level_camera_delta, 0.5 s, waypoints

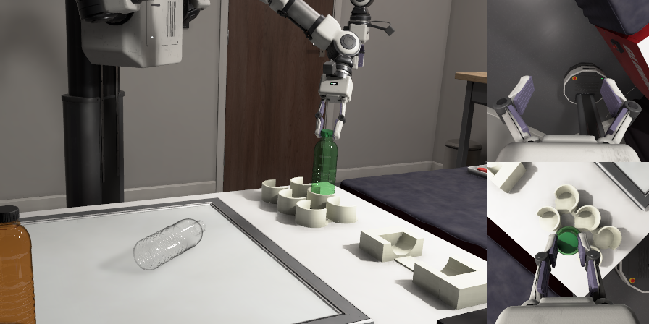R 208 257 1318, -18 87 -47, -94 0 35, 29. L 357 148 1796, 0 100 0, -35 0 -94, 96. Camera 444, 1 25 97, 100 -4 0

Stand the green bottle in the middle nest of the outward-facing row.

R500506500500500500498 L500500500
